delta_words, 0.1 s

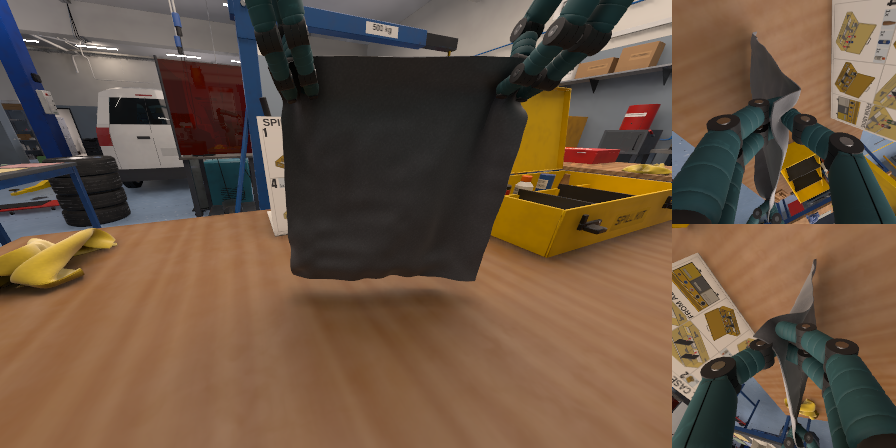R 189 -49 268, -18 92 36, -7 35 -93, 0, tips 0 -6 145, 12 1 146, -12 3 147. L -39 -50 271, 18 92 35, -7 -35 94, 0, tips 0 6 146, 12 -4 147, -12 -5 148. Base. Head 0 22. Camera 1076, 0 37 93, 100 0 0

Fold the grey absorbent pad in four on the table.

R down 2 away 19 tipnear 2 ccw 1t500515492i500488494m500487494 L right 1 away 18 tipnear 2 cw 1 tipleft 1t500481490i500514493m500515493 B500500500 E500499
